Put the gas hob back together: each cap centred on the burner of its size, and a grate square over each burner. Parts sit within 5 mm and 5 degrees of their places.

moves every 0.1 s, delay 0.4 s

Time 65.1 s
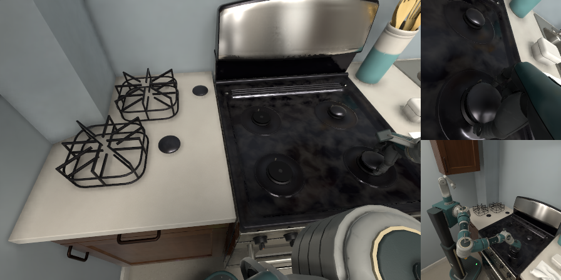C552 R627634334500600500540500592047t515504625i515588625m506545563r490543556l478542551e617566230 E469552

R499504501e503491507
R499503501e502493505
R499503500t500508500i501492500e502493506
Rt500503500i500497500e502494505
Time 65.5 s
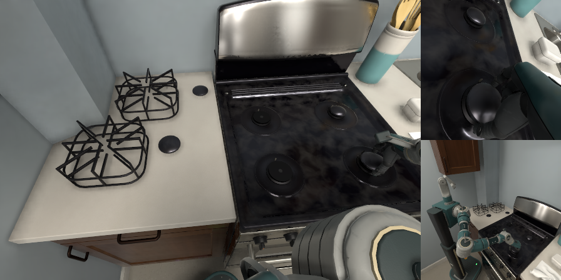C552 R627635334500600500540500592047t515504625i515588625m506545563r490543556l478542551e617565231 E469552

R498502500t500500501i500501500
Rt500499500i500501500
Rt500499500i500502500
Rt500498500i500502500
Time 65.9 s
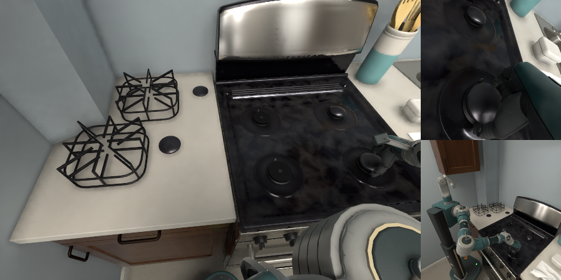C552 R627636334500600501540499592048t515503624i515588625m506545563r490543556l478542551e618562232 E469552

Rt500495500i500507500m500500502r500499501l500499501
Rt500495500m500499505r500500503l500500503
Rt500498500m500498507r500499504l501498505
Rm500499507r501497505l501499503
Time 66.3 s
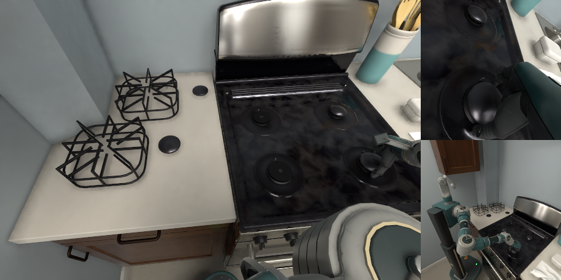C552 R627636334500600500540500592051t515501624i515590625m506545563r490543556l478542551e618561232 E469552

Rm500500506r500498506l501498504
Rr500500503
Rr500501503l501499503
Rr500500502
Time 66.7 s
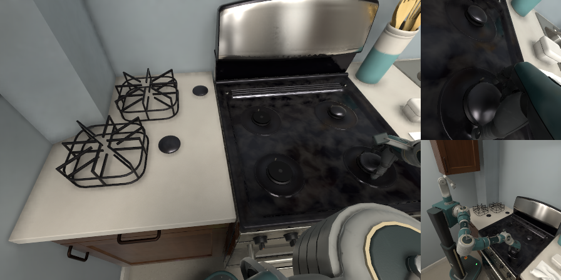C552 R627636334500600500540500592058t515496625i515597625m506543569r490542559l478540555e618561232 E469552

Rl500500502
R499498501
R498492500
R496484500r500500501
R484476503500498500500
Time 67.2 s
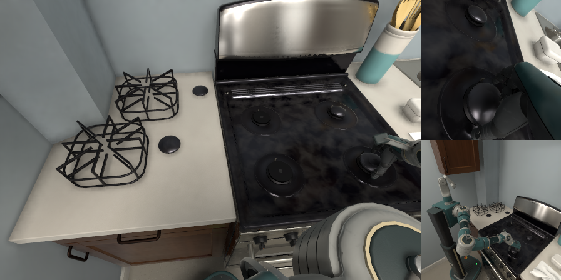C552 R627636334500600500540500592058t515497625i515597625m506543574r490541565l479539559e618561232 E469552

R469473508500496500500t500499500
R455482513500494500500e503499511
R447493516500493500500i500501501e505505517
R444499517500493500500i500501500e505507525
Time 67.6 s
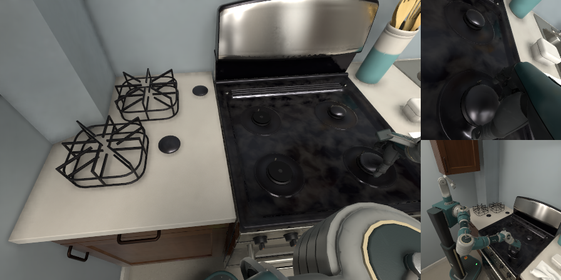C552 R626632334500600500540500592058t515497625i515597625m506543574r490541566l478539560e618559232 E469552

R444499516500492500500t500499500e505508527
R444499516500492500500e505505532
R445501515499492500500i500501500e505506534
R446501514500491500500
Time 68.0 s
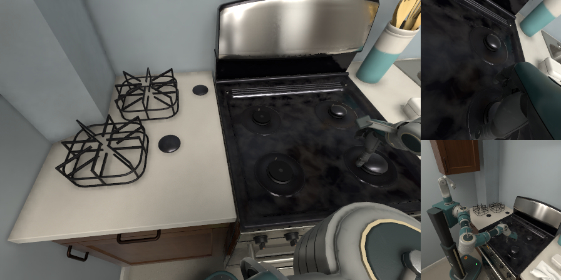C552 R608624339500600500531500595060t515496625i515598626m506543574r490541566l478539560e619557235 E469552

R446501513500491500500t500499500i500501500
R446501511500490501500
R445500510500490501500i500501500
R445499509500491500500e494503545
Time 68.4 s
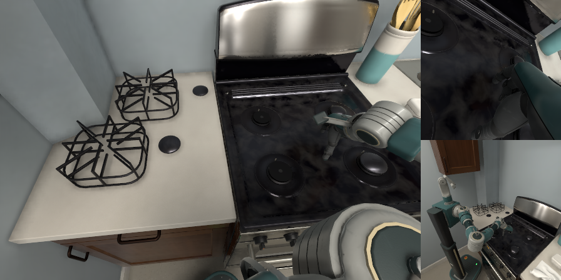C552 R585626345500600500520500598061t515495625i515598625m506543574r490541566l478539560e621561248 E469552

R444498509500491500500
R444498509500490500500
R443499507500490500500t500499500i500501500
R443500505500491500500
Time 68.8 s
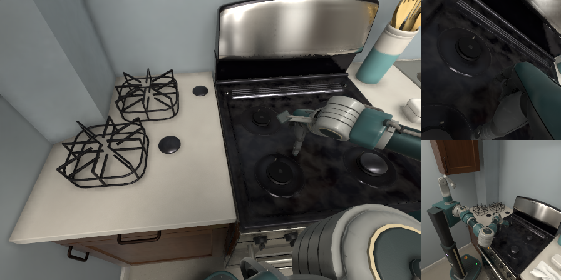C552 R563626349500600500506500600062t515494625i515599625m506543574r490541566l478539560e621561265 E469552

R442501504500491500500
R443500503500491500500
R443499502500491501500
R444499500500491501500
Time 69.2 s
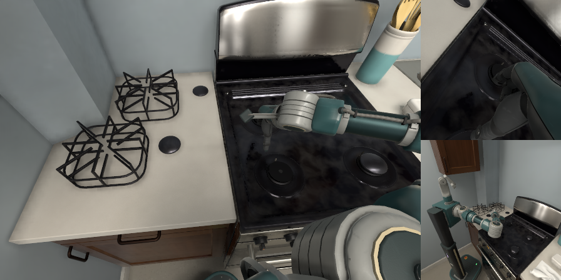C552 R539626352500600500493500600064t515493624i514600625m506543574r490541566l478539560e615560287 E469552

R444499498500491500500
R444498497500492500500
R443498497501493500500e454492535
R443499497501493500500e451492532
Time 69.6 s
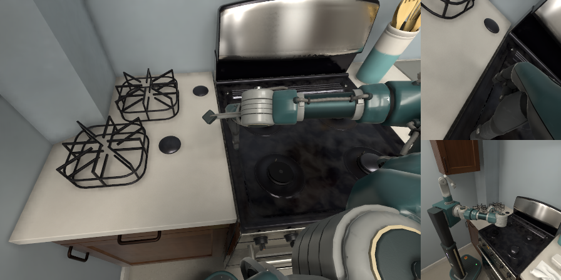C552 R516626353500600500480500598064t515493624i514601625m506543574r490541566l478539560e601556308 E469552

R444500496501493500500e451495527
R446503496500496501500e451500522
R450505497500498501500e453503518
R463508499e464505512
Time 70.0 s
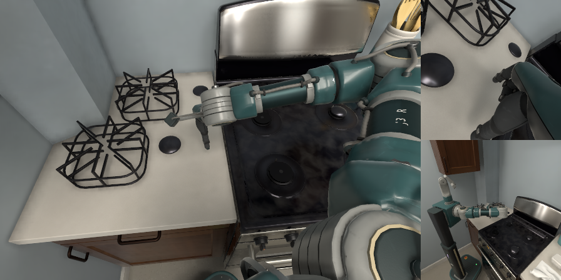C552 R492626352500600500469500595064t515493624i514601625m506543574r490541566l478539560e583554325 E469552

R479511498
R493510498
hold
hold
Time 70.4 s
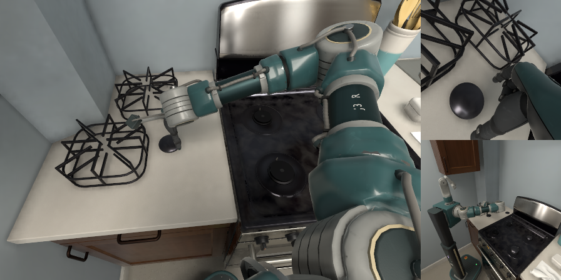C552 R471626351500600500463500593064t515493624i514601625m506543574r490541566l478539560e561553334 E469552

hold
hold
hold
R500499498
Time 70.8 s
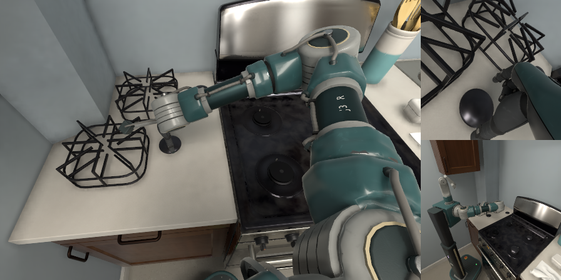C552 R467630351500600500464500593064t515493624i514601625m506543574r490541566l478539560e555555336 E469552

hold
R500499498
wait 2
R501508497t500502501i500498501
R501516497t500505501i500495501m500500498r500500498l501501498
R500518497t500504500i500496500m500500501r500499500l501500500
R499513499t500505499i500497499m500500501
R499508499t500507499i500497498r500500501
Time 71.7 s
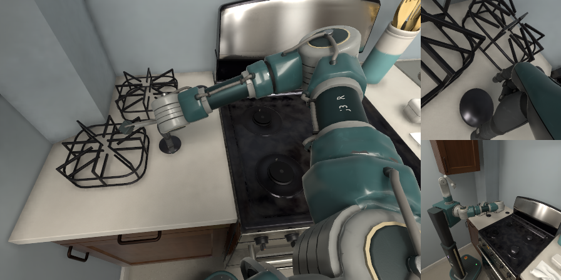C552 R467630351500600500463500593064t515493625i514601625m506543574r490541566l478539560e556555336 E469552

R499504499
R500501498t500506499i500499499
R500500498t500503500i500497500
Rt500503500i500495500m500500499r500500499l500500499
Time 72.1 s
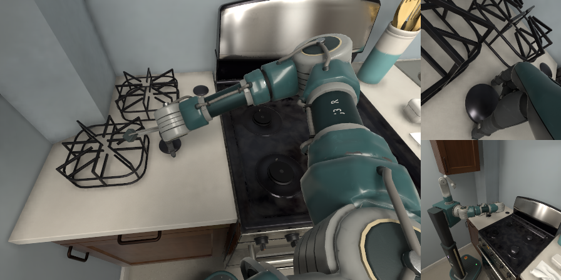C552 R468637350500600500463500593054t515499626i515593627m506543574r490540566l479539560e555558336 E469552

R500499497t500505500i500492500m500500497r500500497l500500498
R500499493500501500500l500500497
R500499487500503500500t501507500i501493500m500500497r500500497
R500499478500506500500t500507500m500500497r500500497l501500497e492499502
R500499469500509500500t500506500m500500497r500500497
